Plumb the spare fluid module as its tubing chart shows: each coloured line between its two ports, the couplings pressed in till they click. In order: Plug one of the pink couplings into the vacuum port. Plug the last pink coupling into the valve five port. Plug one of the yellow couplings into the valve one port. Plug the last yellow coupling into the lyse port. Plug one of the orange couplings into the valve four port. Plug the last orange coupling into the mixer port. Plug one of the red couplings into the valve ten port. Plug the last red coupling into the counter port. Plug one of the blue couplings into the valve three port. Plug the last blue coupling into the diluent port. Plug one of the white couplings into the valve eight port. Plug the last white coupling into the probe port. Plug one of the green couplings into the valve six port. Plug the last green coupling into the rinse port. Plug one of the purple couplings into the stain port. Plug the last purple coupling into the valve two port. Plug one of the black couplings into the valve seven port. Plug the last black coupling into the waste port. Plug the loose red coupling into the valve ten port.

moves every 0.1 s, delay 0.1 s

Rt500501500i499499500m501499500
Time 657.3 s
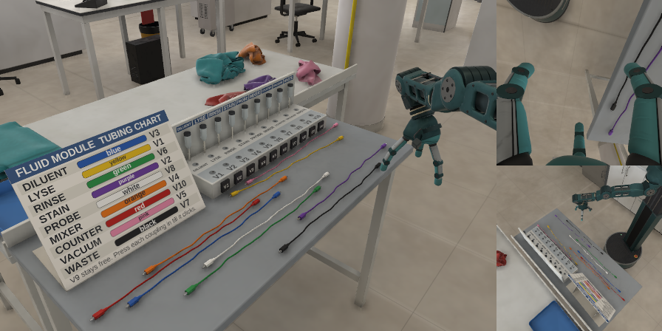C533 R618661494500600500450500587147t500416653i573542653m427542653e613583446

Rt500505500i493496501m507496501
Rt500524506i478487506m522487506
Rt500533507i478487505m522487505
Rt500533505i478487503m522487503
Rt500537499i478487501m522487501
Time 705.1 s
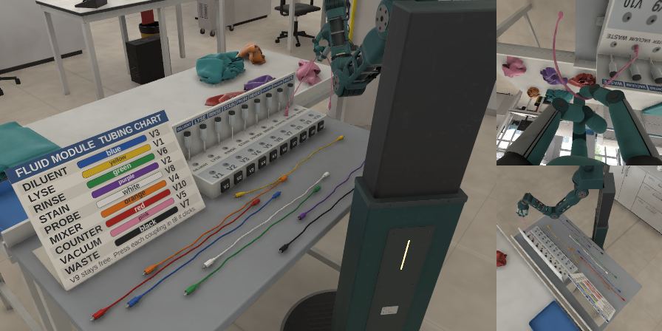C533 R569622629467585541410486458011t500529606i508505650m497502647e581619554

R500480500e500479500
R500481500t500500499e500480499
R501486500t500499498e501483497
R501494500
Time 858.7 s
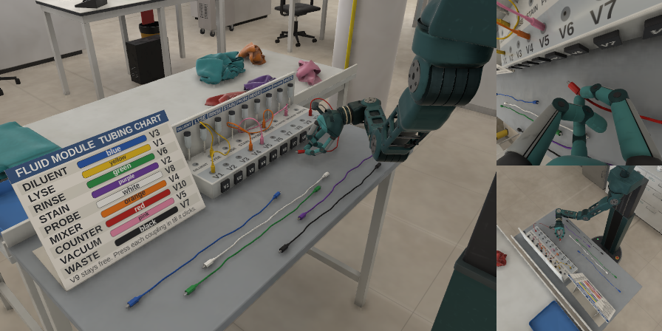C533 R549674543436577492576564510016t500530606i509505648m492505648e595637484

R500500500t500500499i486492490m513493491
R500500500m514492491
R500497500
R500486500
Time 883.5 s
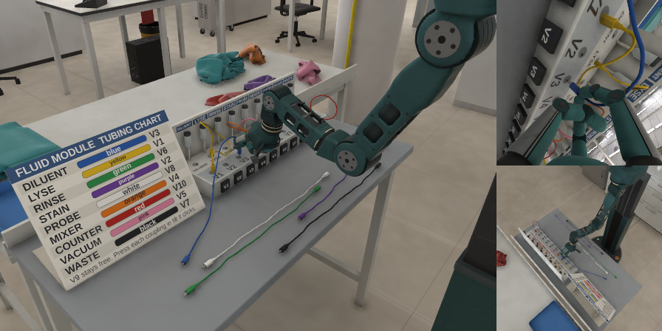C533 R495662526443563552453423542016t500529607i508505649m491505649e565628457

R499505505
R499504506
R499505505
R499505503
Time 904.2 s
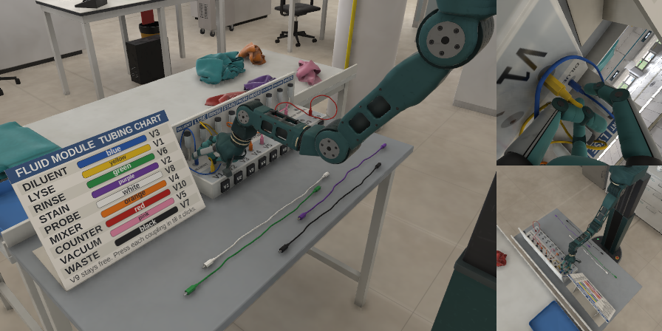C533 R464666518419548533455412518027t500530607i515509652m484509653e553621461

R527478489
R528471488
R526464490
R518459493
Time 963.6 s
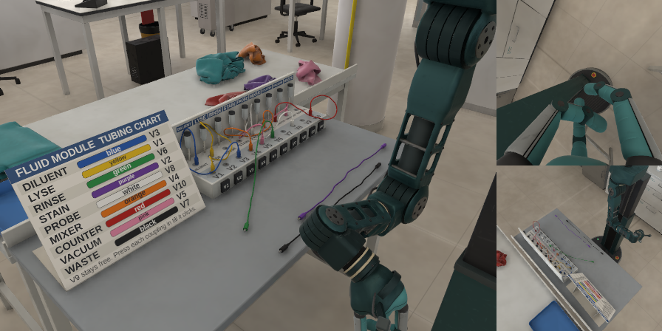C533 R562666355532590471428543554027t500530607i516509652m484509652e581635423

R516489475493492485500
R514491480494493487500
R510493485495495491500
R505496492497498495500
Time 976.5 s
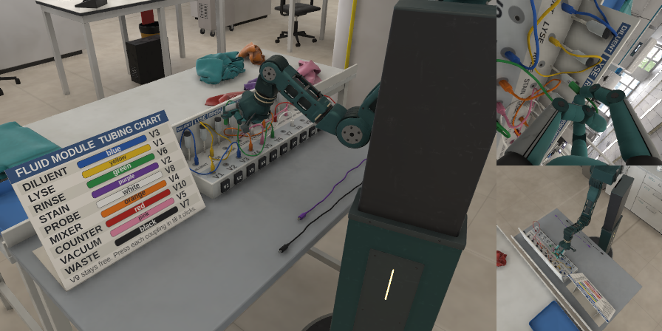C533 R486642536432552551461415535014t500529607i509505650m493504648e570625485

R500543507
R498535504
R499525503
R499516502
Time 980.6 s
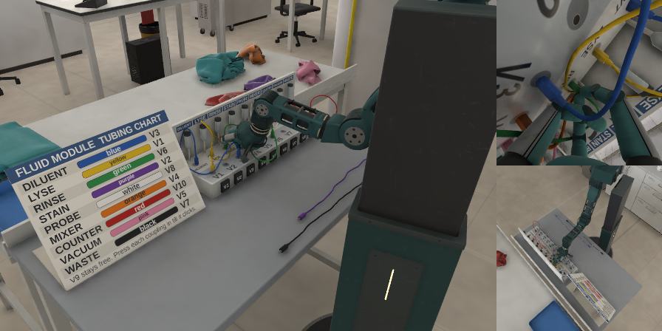C533 R484667543434552555455415527014t500530607i509505650m494504648e572626485

Rm491505499
Rt500500498i509505499m491505499
Ri508504501m490506502
Ri502501502m496502504
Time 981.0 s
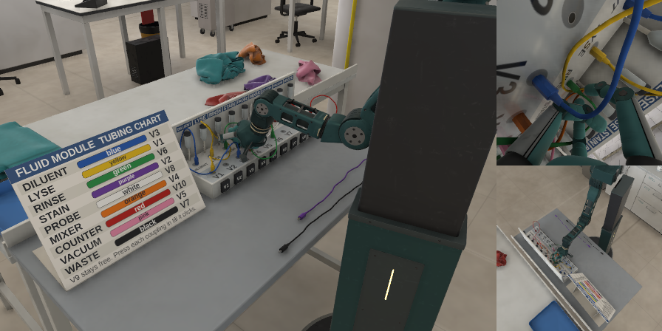C533 R484666543434551555456414527026t500529606i517510649m486508647e572626485

Ri499499503m500500504
hold
Rt500500501i497498501m502499502
Ri498499501
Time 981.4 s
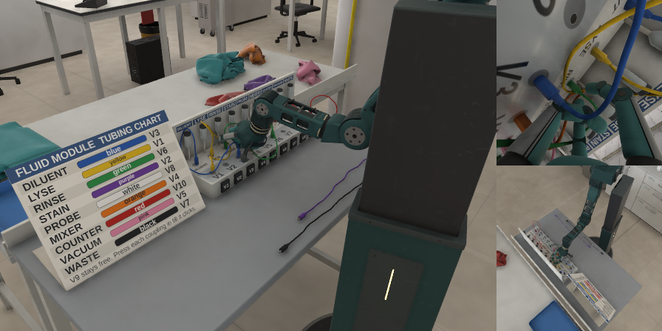C533 R484666543434552555456415527028t500529605i517510652m484509651e572626485

hold
Rt500500501m500500501
hold
R501499499
R508493494
R516486487
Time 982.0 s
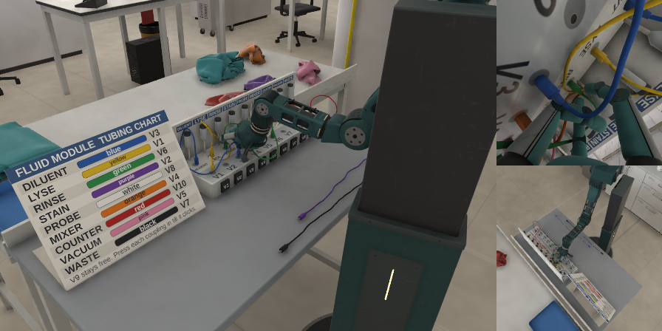C533 R484666542434552555456415527027t500530607i516509653m485509652e573626485

R524476480
R528466477
R526457479500501501500
R521454482499501502500
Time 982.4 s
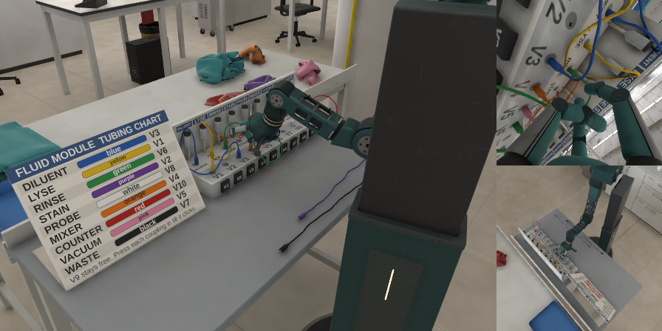C533 R495654534434552555456415527027t500529607i516509653m485509652e580630480

R519462480496503506500
R521475475493506510500
R524486469490508512500
R527492466488509512500
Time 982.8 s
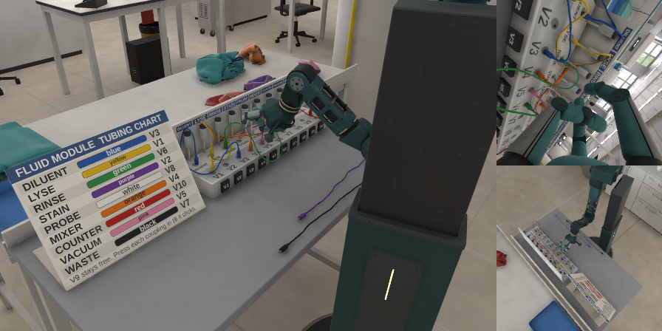C533 R503640525432549555467413536027t500530607i516509653m485509652e586632477

R529497465486509511500
R529501466485509509500
R527505469484509506500
R525508472483508504500
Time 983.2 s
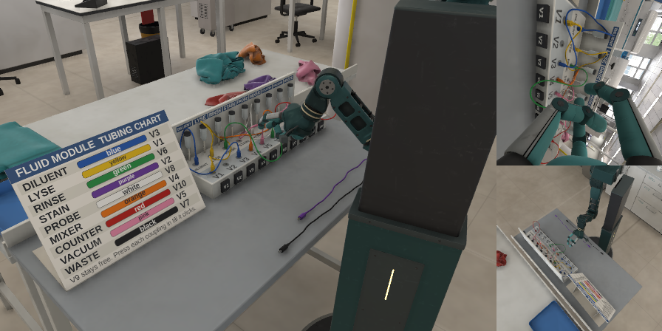C533 R515639510433550554485419557027t500530607i516509653m485509652e599636470

R522510475483508503500
R519511479483508502500
R516512482482507500500
R514512484482507499500
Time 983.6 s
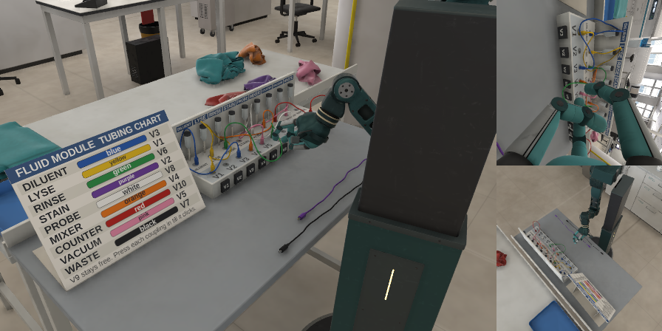C533 R525644499437561548496435576027t500530607i516509653m485509652e610636465

R512512486482507499500
R511512488482507499500
R510512490482507498500
R510511490482507498500
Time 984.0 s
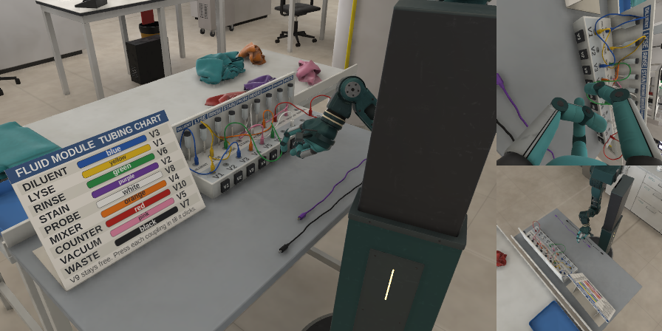C533 R530649493443573537504458591027t500530607i516509653m485509652e613636463

R509511491482507497500
R508511492482507497500
R507511493482507497500
R507512493482507497500
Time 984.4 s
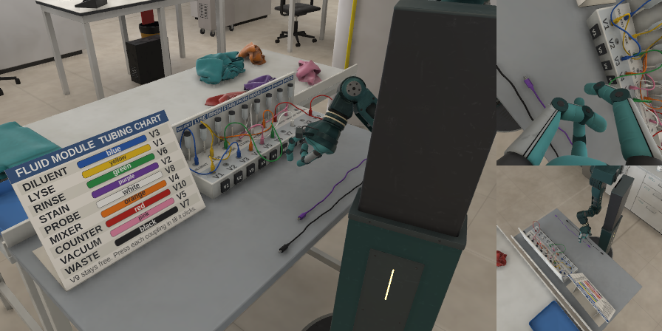C533 R534654489449583522513482598027t500529607i516509653m485509652e614636462

R507512494482507497500
R507511494482507498500
R507511494482507498500
R507511494482507497500
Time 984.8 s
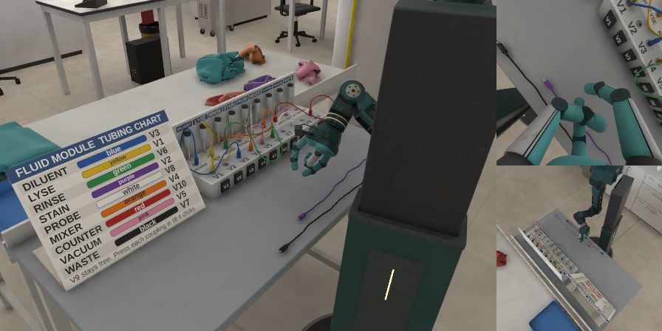C533 R537659486453588504523508597027t500530607i516509653m485509652e614636461

R506511495482507497500
R506511495482506497500
R506511495483506497500
R506511496483507497500
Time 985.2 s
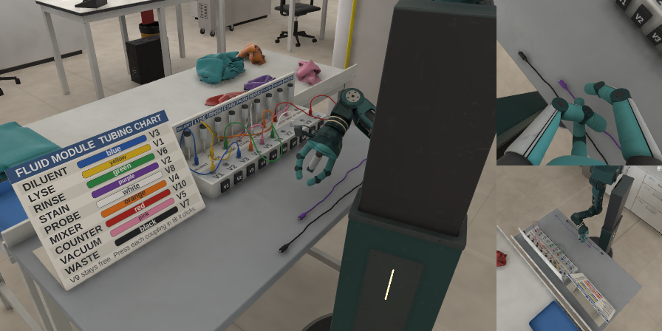C533 R540664483456589485533532589027t500530607i516509653m485509652e613636460

R507511495482507497500
R507511495482507497500
R506511495482507497500
R505512495483507497500
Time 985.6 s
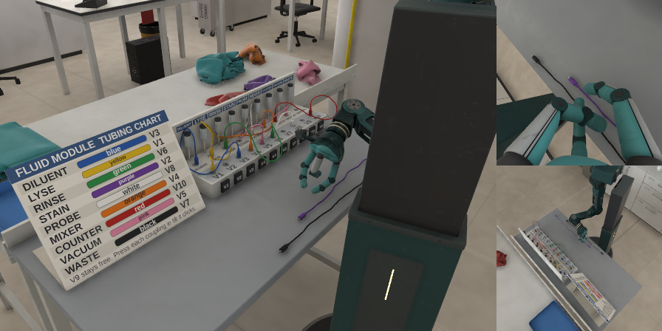C533 R543669480458584466543552574027t500530607i516509653m485509652e613636459

R503514495486505497500
R502517494489504498500
R499517494493503499500
R498515495496502499500
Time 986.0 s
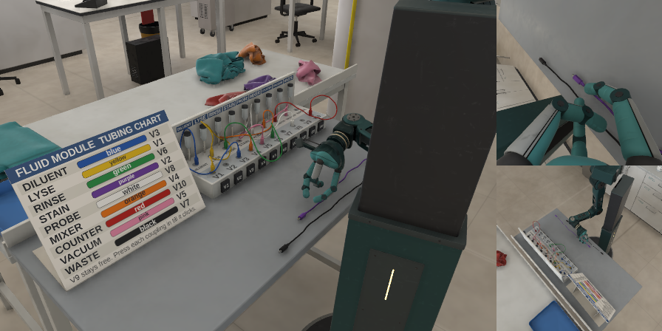C533 R544675478457577453550563559027t500530607i516509653m485509652e612636459

R498509497
hold
hold
hold
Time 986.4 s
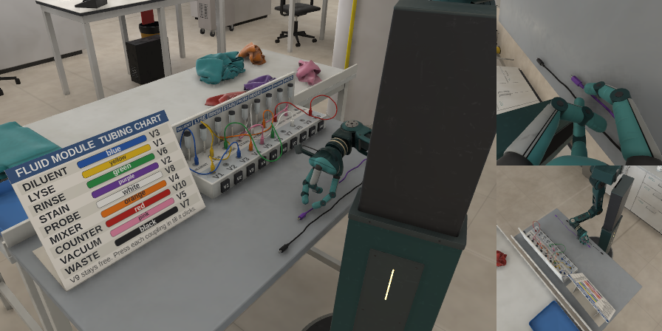C533 R543678476457577452551564557027t500530607i516509653m485509652e612636459

R498503497
R495506493500499500500
R493508491
R493508492
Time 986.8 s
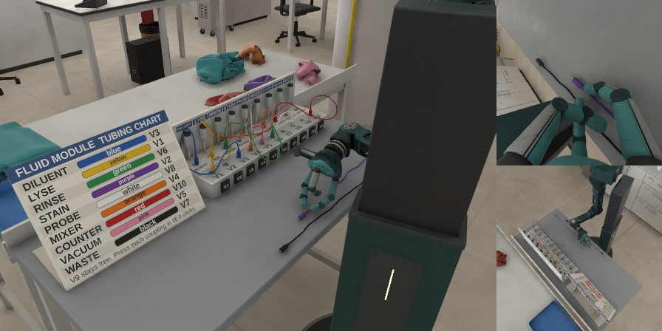C533 R542680475458577452551564558027t500530607i516509653m485509652e613636459

R495508495
R497509497
R499509499500499501500
R500508499
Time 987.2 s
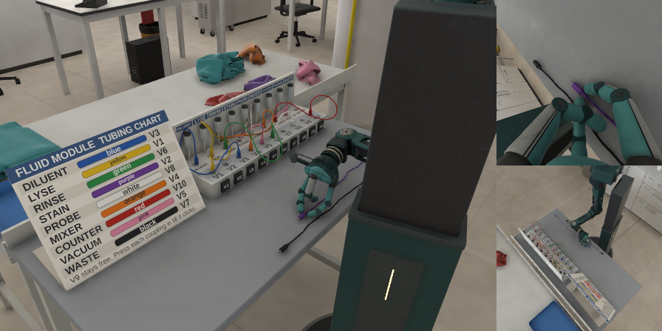C533 R540683473458577452551564558026t500529607i515509652m485509652e613636460

R500507499m498501501
Ri504502503m495503503
Ri507504504m492505504
Ri510506505m489506505
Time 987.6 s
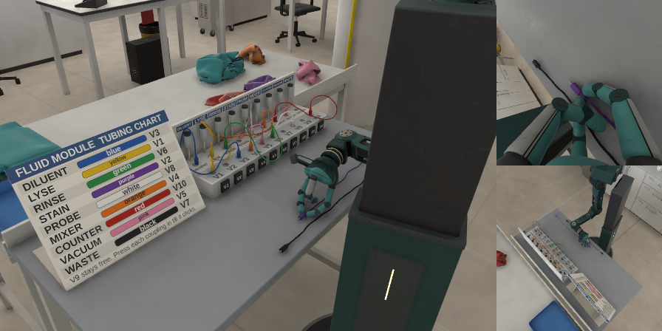C533 R540684473457576451549565558022t500530607i513507651m488507651e612636460

Ri494497501m505497501
Rt500500499i482490489m517490489
R500506499
Ri488494491m512494491
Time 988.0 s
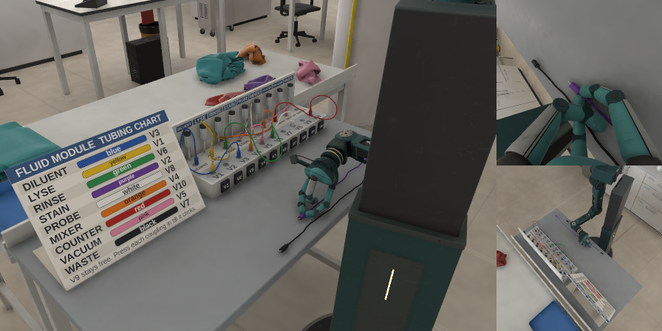C533 R540684473457576451550565558016t500530606i508505650m491505650e612636460

Rt500500501i490495494m510495494
hold
Ri491495495m509495495
hold
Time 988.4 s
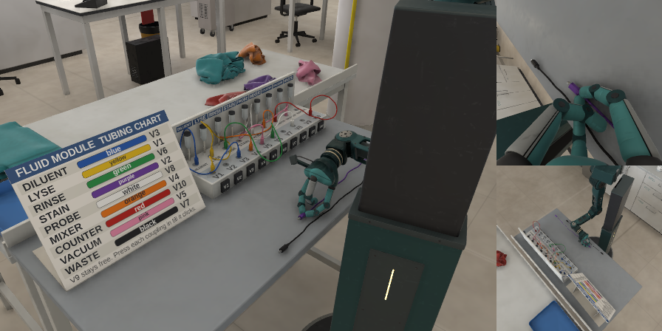C533 R540684473457576451550565558015t500530607i508505649m492505649e612636460

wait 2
R501492500
R501481500
R501473501m510494494
R502473502m512493493
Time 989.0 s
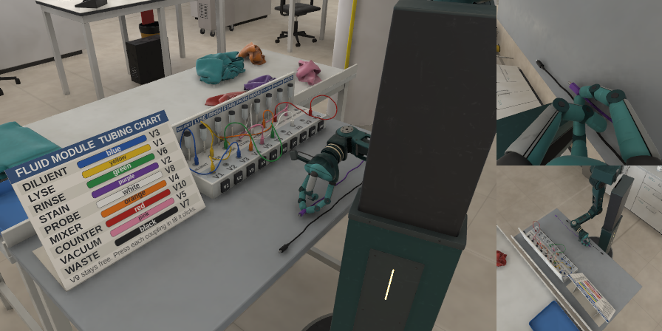C533 R540679473458577451550564558016t500530607i508505650m491505649e613636460

R502483502m513493492
R501494500m513492492
R500499500
Rt500500498i490494494
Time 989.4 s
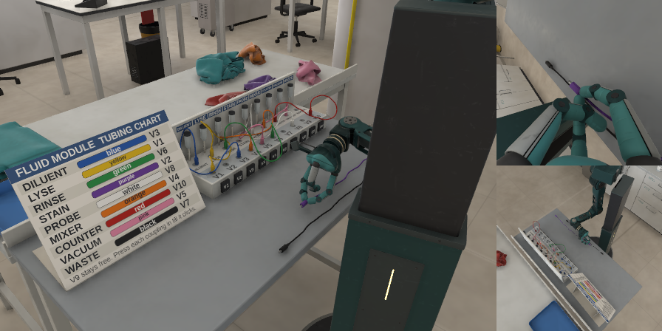C533 R541673473458577451550564558015t500529607i509505650m492504649e613636459

hold
hold
R497492503506499501500
R493484507512498503500
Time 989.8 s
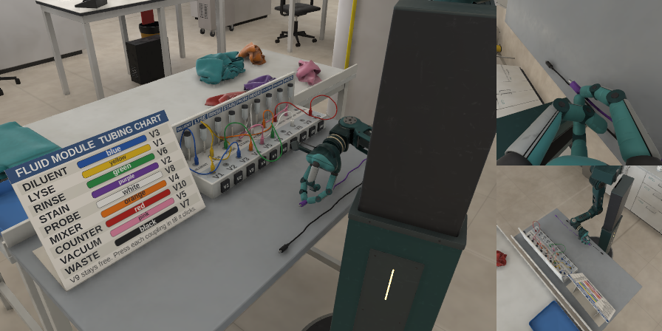C533 R540673473458577452550564558015t500530605i509505650m493504649e613636459

R491479510516496504500
R491478511518496504500
R491478511518496504500
R490479511518496504500
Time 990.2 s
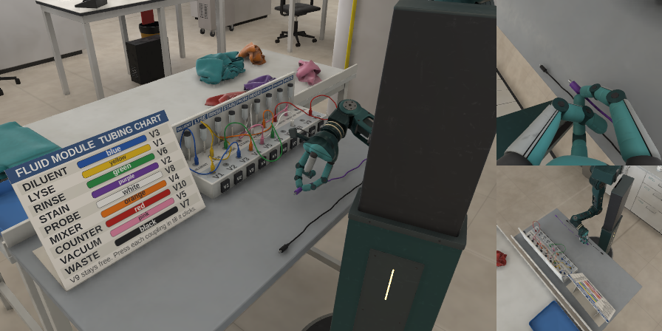C533 R537664478456584469543550575015t500530605i509505650m493504649e613636460

R490480512518496504500
R490480512518496504500
R490481512519496504500
R490482511519495504500
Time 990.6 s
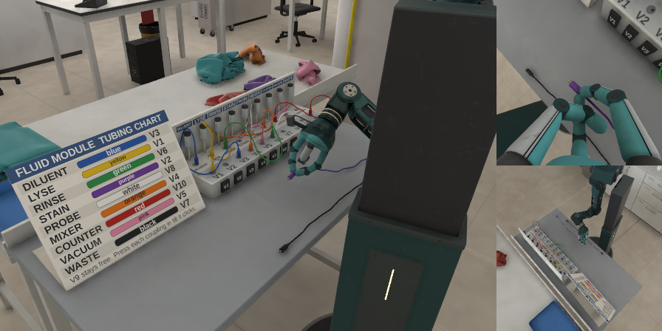C533 R532656484452587490536530588015t500530605i509505650m494504649e611636463

R490483512518495504500
R490484513518496504500
R490485513518496504500
R490485514519496503500
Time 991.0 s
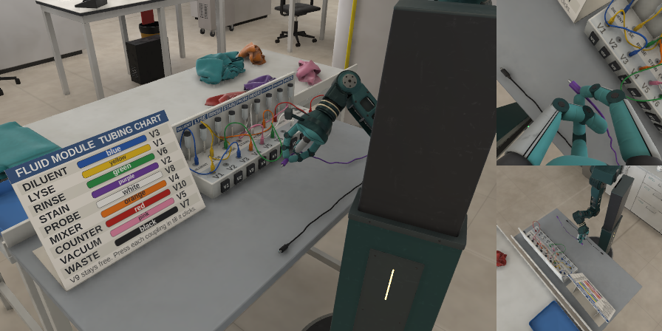C533 R528649490447584510529507595015t500530605i509505650m494504649e608636466

R489485515519496503500
R489486515519495503500
R488487516518495503500
R488488517518495502500
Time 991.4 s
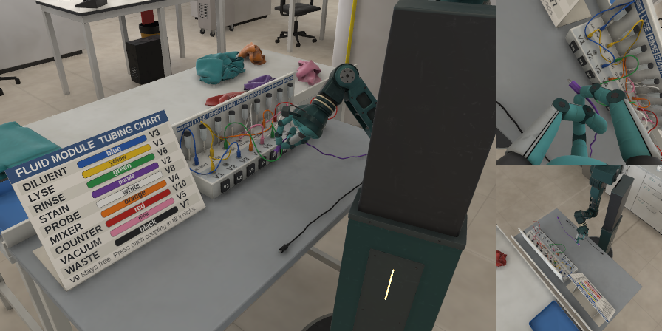C533 R523643496442576529523481596014t500529605i509505650m494504649e605636468

R487489519519495502500
R486491521519495501500
R485493524519494500500
R484495525518493499500
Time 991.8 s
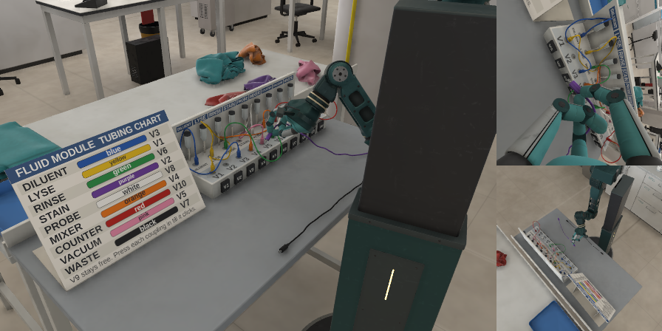C533 R517638505438565544516456588014t500530605i509505650m494504649e600636471

R483497527518493497500
R483499530518493496500
R483500531517493495500
R483500532516493494500
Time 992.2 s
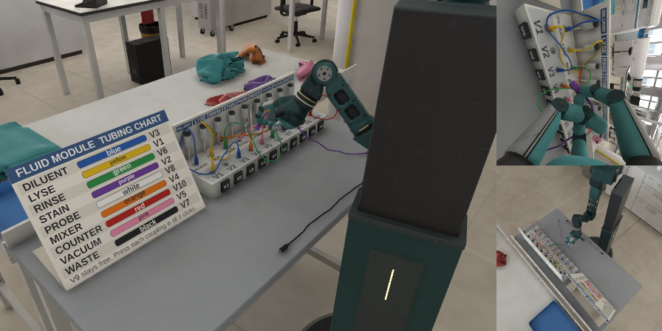C533 R510637518435555552505434575014t500530605i509505650m494504649e594634474

R484500533516492492500
R485501533515492491500
R486503532514492490500
R487504532513492489500
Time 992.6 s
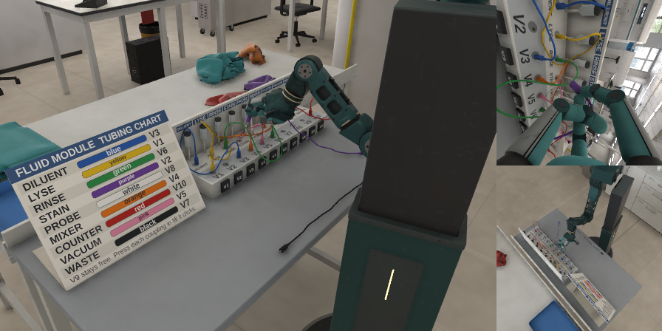C533 R503637532435551557488420558014t500530605i509505650m494504649e586632480

R489504531512492487500
R491506529511492487500
R492511525509493488500
R493518520507494490500
